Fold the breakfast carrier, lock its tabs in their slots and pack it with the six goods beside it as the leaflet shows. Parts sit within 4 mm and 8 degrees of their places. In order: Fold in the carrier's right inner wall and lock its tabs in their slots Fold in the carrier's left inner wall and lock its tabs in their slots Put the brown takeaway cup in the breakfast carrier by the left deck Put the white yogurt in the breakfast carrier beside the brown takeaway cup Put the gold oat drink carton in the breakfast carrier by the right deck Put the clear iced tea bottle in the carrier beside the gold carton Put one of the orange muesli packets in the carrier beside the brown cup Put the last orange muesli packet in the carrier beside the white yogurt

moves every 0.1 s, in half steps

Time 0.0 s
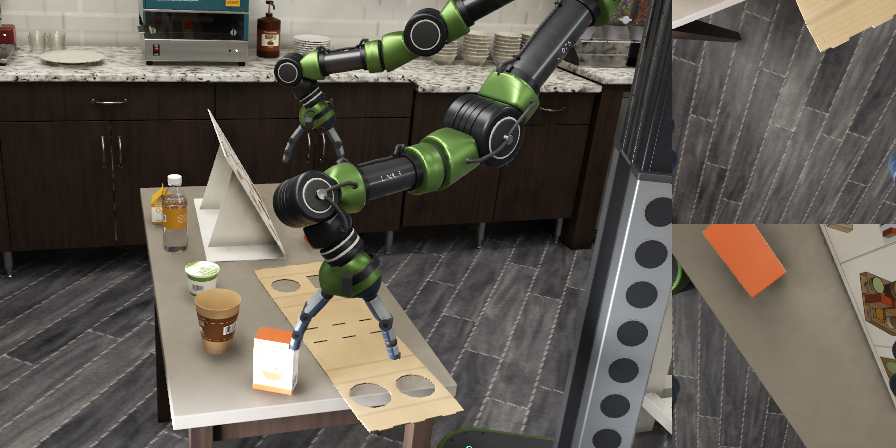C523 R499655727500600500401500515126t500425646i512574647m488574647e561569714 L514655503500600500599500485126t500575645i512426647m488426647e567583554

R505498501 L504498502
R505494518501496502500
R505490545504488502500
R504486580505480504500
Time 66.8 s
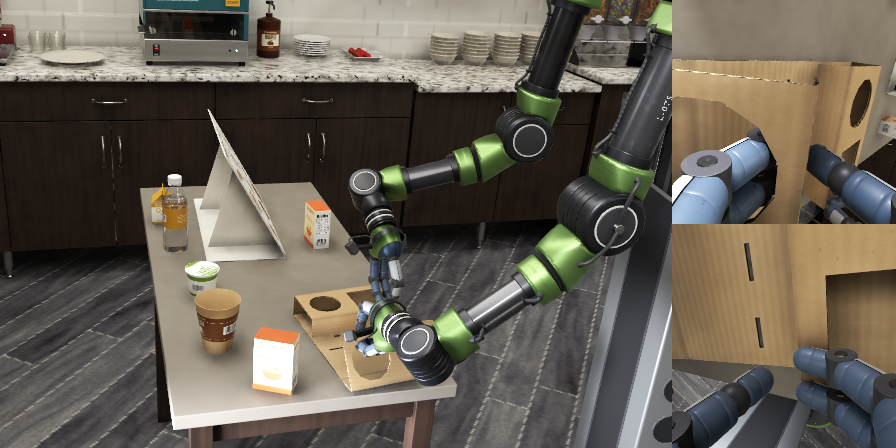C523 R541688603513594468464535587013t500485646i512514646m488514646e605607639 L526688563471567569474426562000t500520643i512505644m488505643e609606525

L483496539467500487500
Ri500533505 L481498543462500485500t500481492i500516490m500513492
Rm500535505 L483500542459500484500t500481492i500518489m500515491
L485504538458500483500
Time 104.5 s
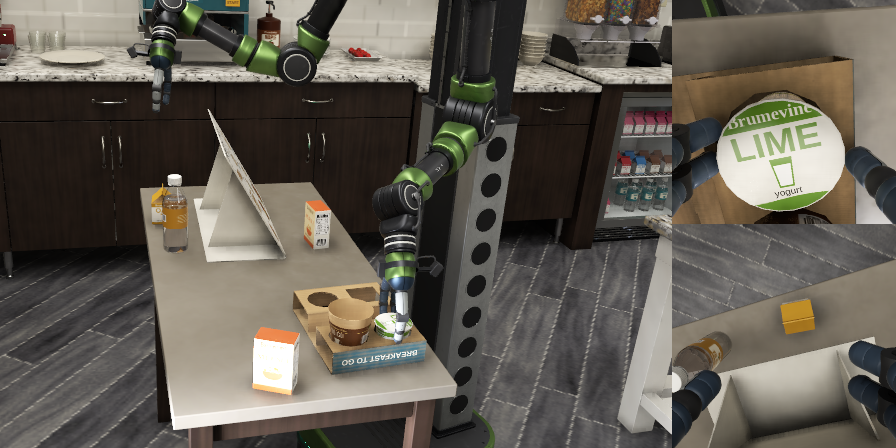C523 R400625726493600496493503600079t500452646i512548647m488547647e484599750 L541688579500600500512500401076t500547645i512454647m488454647e583607667

R506584527505486493500 L529412474497486511500
R505610518504490495500 L547396457494478517500
R505624509502494496500 L563390445492472523500
R504628502502496496500 L573388438492468526500
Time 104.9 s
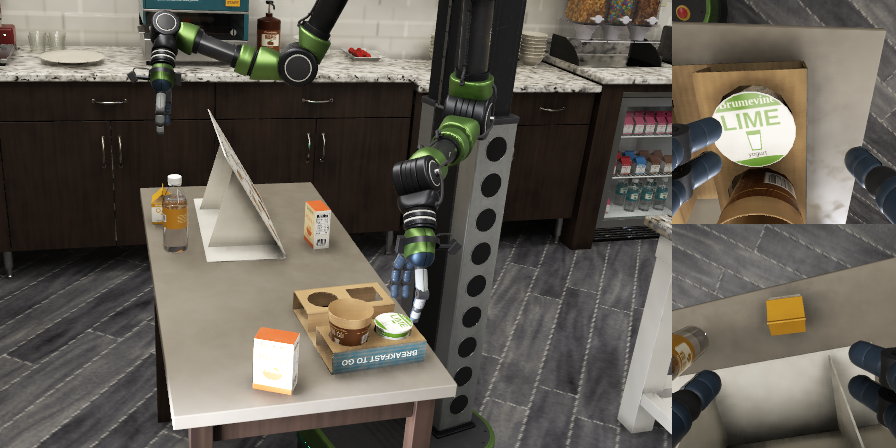C523 R401641729497600498486502599079t500452646i512548647m488547647e485600751 L547672573491600497523499403076t500547645i512454647m488454647e582606671

R503628501502496496500 L576390436493466527500
R503626501502496496500 L576394436492466526500
R503612501 L568406442492470523500
R504592502502498499500 L557424454494476517500
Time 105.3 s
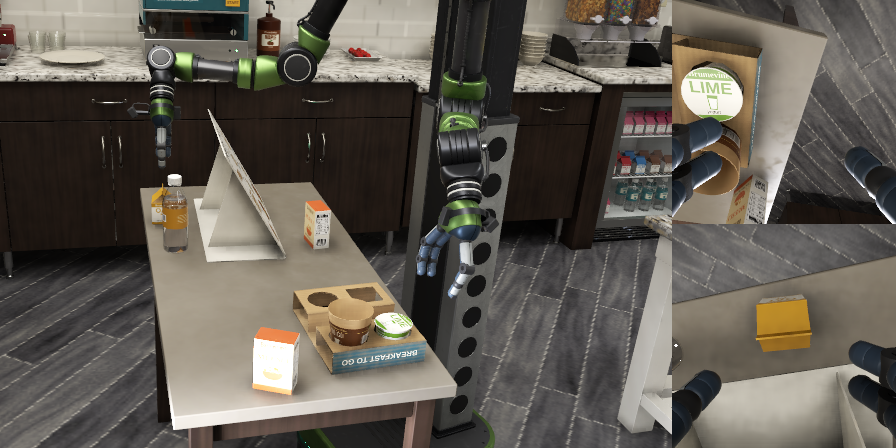C523 R401663730500600499484501599079t500452646i512548647m488547647e484599751 L559654562477597489541500409076t500547645i512454647m488454647e577607670

R503558501 L536450470495486512500
L520476486
hold
hold
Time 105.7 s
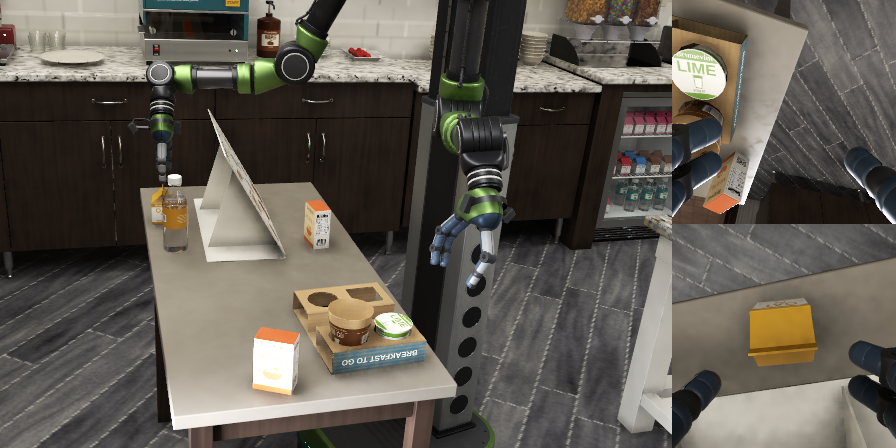C523 R401670730500600500484500599079t500452646i512548647m488547647e483599751 L563648558472595486547500412076t500547645i512454647m488454647e576607667

hold
R503498501
hold
hold
L501500502
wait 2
R500522500500498500500
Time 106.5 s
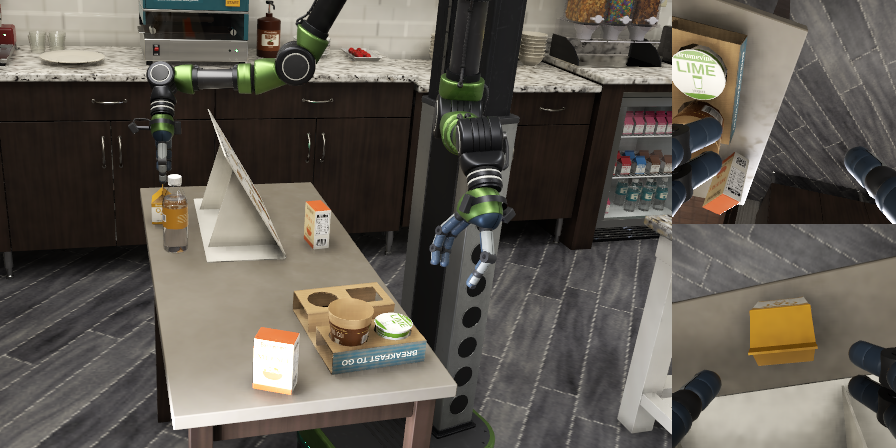C523 R401670730500600500484500599079t500452646i512548647m488547647e483599751 L563648558473595486547500412076t500547645i512454647m488454647e576607667

R497548499
R497570499
R498578501
R500572500500500500500
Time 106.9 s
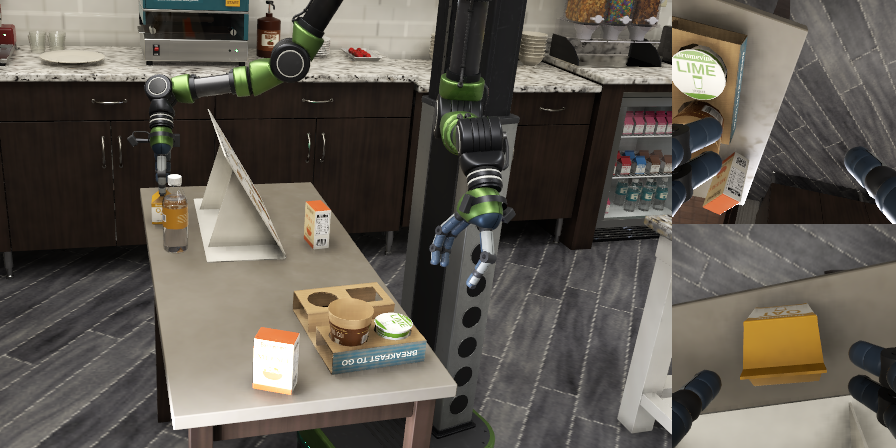C523 R401679729500600500483500598079t500452646i512548647m488547647e479597750 L563648558473595486547500412076t500547645i512454647m488454647e576607667

R503560501
R503538501
hold
hold
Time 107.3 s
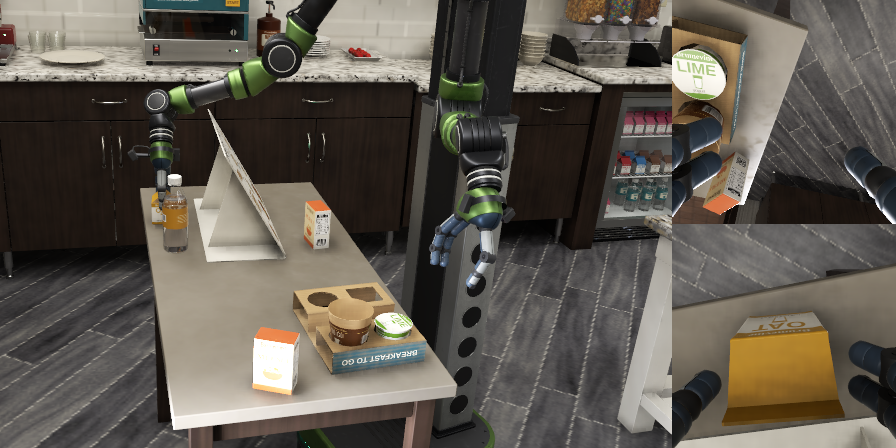C523 R400689729501600500483500598079t500452646i512548647m488547647e475594750 L563648558473595486547500412076t500547645i512454647m488454647e576607667

hold
hold
Rt500504500i500495500m500495500
hold
Rt500504500i500495500m500495500
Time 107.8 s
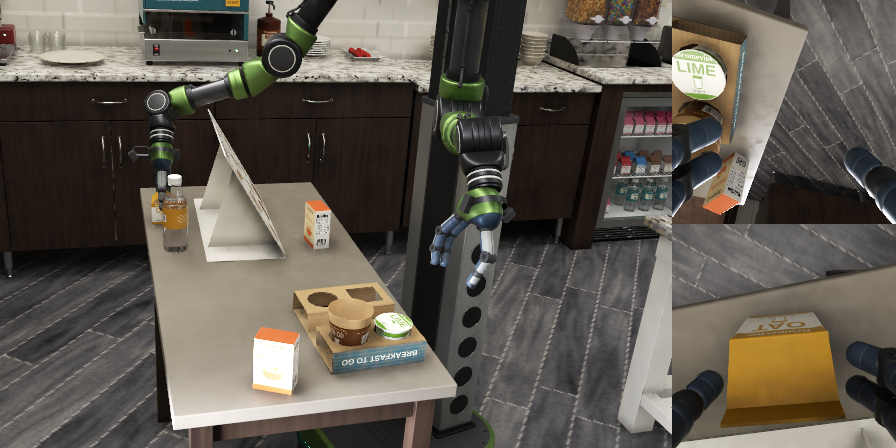C523 R401689729500600500483500598073t500454646i512545647m488545647e475594750 L563648558473595486547500412076t500547645i512454647m488454647e576607667

R503498501t500504500i500495500m500495500
Rt500504500i500495500m500495500
Rt500505500i500495500m500495500
Rt500505500i500495500m500495500
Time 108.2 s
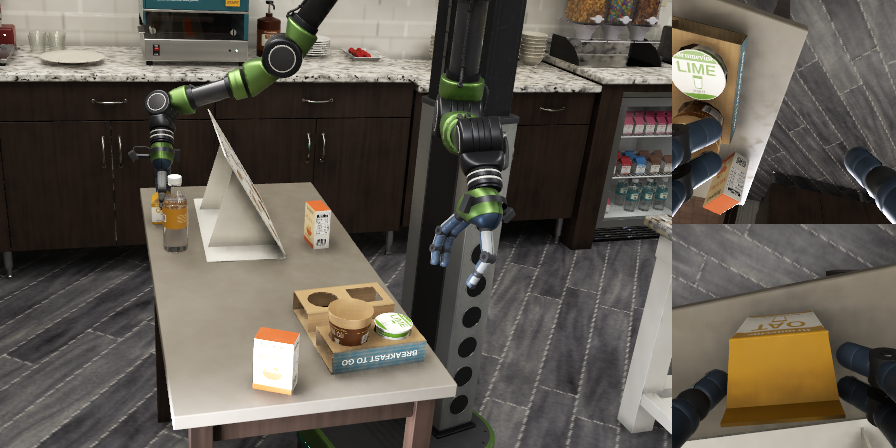C523 R401689730500600500483500598064t500459646i512539647m488539647e475594750 L563648558473595486547500412076t500547645i512454647m488454647e576607667

Rt500505500i500495500m500495500
Rt500505500i500495500m500495500
Rt500505500i500495500m500495500
Rt500500499i500495500m500495500
Rt500504499i500497499m500497499
Rt500512497i500492498m500492498
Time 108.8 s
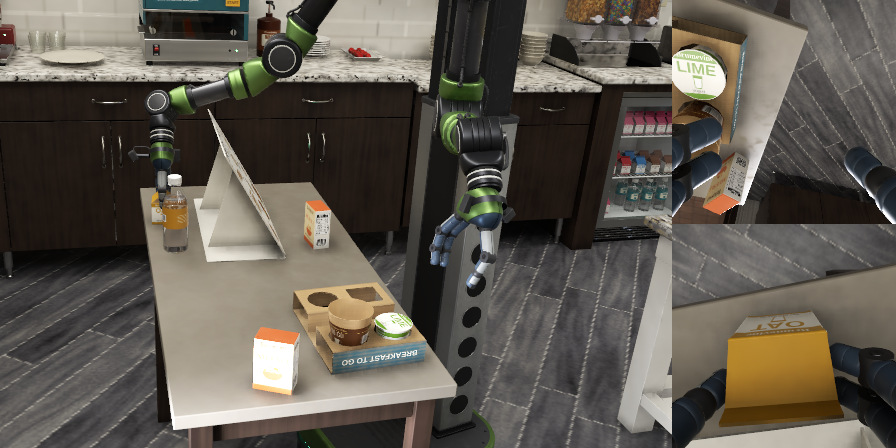C523 R401689730501600500483500598053t500463645i512534646m488534646e475594750 L563648558473595486547500412076t500547645i512454647m488454647e576607667

Rt500521495i500487497m500487497
Rt500522495i500486497m500486497
Ri500485497m500485497
Ri500484497m500484497
hold
R501492502
R501484502
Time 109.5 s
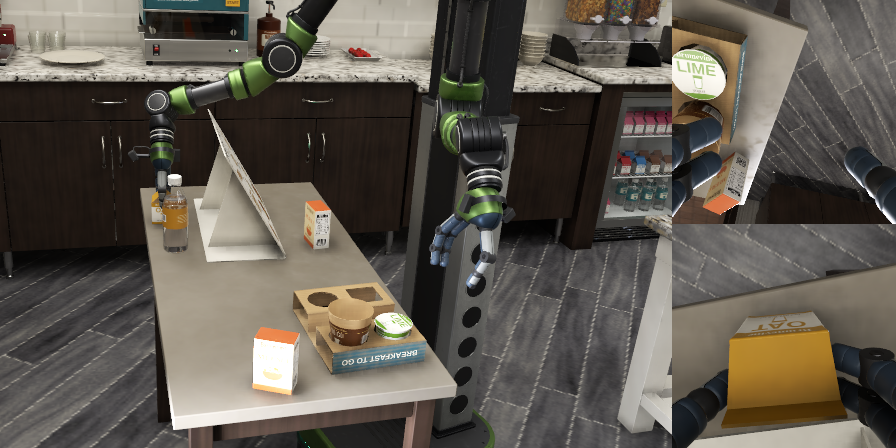C523 R401688730501600500483500598051t500465645i512534646m488534646e475594750 L563648558473595486547500412076t500547645i512454647m488454647e576607667

R500454500
R502408499
R502366499
R503344498
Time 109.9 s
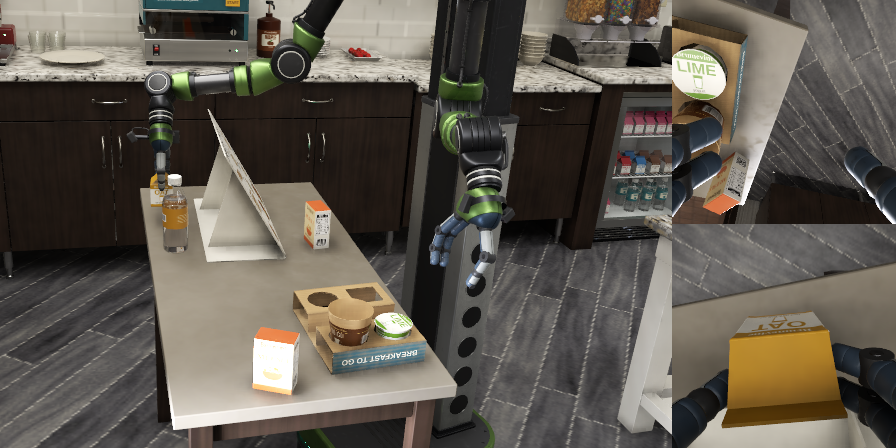C523 R400673729500600500483500598051t500465645i512534646m488534646e481598750 L563648558473595486547500412076t500547645i512454647m488454647e576607667

R503342489
R498348471
R489378440
R477420403500498500500
